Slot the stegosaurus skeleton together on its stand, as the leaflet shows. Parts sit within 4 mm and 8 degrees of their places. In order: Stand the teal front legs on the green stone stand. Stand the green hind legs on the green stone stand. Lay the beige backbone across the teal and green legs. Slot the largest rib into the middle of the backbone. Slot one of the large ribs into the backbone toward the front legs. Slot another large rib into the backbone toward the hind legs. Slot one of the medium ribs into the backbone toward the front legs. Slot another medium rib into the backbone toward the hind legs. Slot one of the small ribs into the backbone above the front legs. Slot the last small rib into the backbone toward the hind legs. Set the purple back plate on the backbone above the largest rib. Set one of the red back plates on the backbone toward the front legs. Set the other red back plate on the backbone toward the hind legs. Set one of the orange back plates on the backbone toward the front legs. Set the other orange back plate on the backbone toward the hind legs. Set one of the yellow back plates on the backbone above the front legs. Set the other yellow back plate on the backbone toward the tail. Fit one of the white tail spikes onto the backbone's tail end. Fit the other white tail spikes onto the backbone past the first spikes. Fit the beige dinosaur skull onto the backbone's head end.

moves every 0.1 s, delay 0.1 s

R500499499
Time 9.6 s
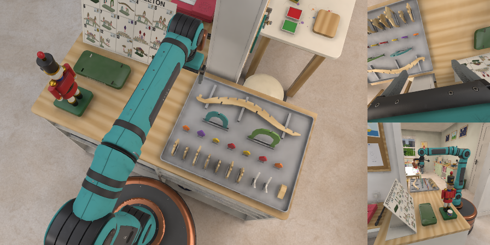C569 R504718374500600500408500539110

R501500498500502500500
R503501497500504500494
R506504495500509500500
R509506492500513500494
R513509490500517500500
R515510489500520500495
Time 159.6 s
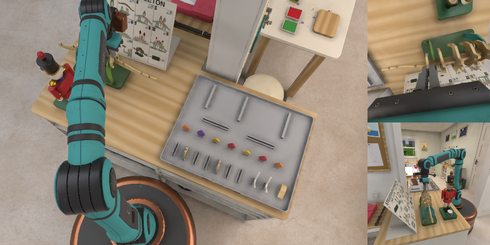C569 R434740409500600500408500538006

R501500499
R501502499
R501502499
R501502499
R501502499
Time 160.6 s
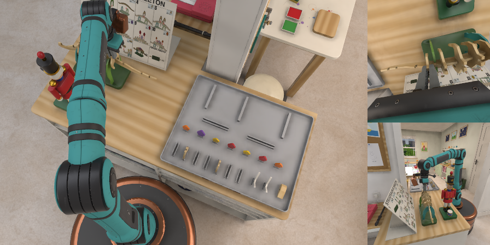C569 R434742409500600500408500538006

R500501499
hold
R501500499
hold
hold
hold
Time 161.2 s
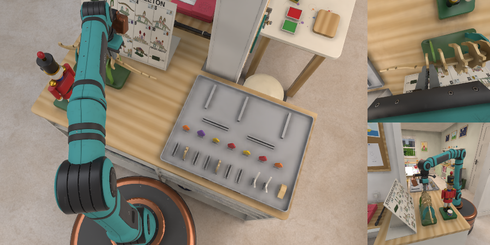C569 R434743409500600500408500538006

R500499499500500500514
R500499499500500500513
hold
R501498498
hold
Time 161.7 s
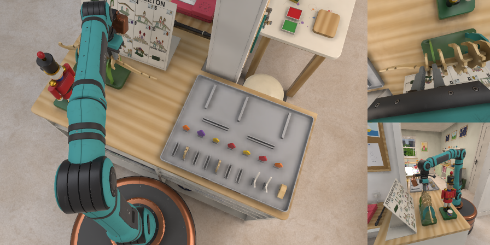C569 R434743409500600500408500538019

hold
hold
R501491499
R501483498
R504473496
R508468493500500500504
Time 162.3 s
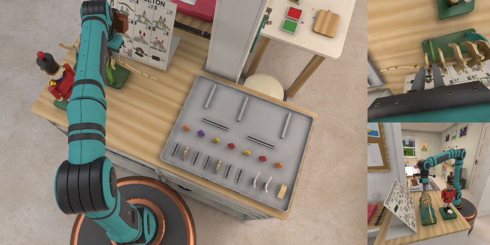C569 R434741409500600500408500538019

R520471486
R532479478
R543488470
R550494465
R550498461
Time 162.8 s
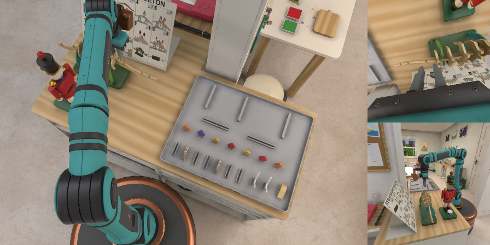C569 R442732403500600500408500538023

R549501459
R544505455
R540509452
R536512450
R534514450
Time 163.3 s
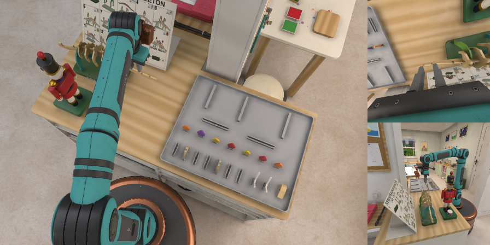C569 R461733388499600500408499538023

R534514449
R534515448
R534514447
R534514447
R534515448
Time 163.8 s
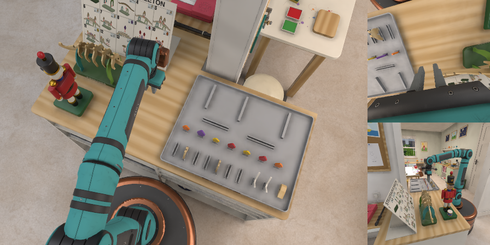C569 R474739369499600500408499538023

R534516449500500499500
R534517449
R534516448
R534516448
R535515449
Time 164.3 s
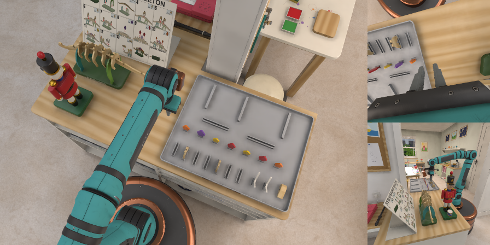C569 R488746349499600500408499538023

R535515450
R534514450
R532515453
R528518457
R520526468
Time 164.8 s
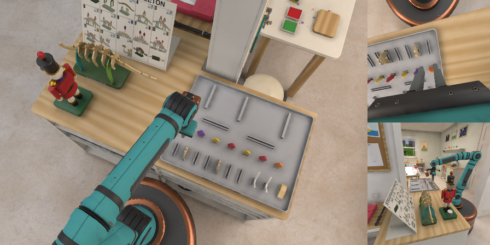C569 R501752330499600501408499538023

R512533479
R505536489
R502534495
R500530497
R499524498
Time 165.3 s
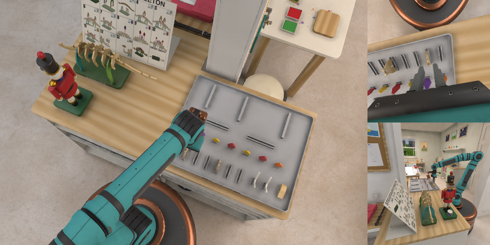C569 R506764322500600500408500538023

R499518498
R499513499
hold
hold
hold
